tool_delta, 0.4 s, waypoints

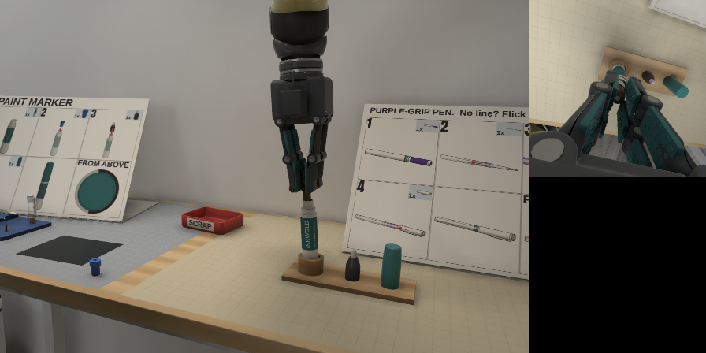R 65 115 624, 8 100 -4, 91 -9 -40, 12. Camera 269, 0 18 98, 100 -2 0

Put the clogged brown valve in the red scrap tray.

R500502499502501500488
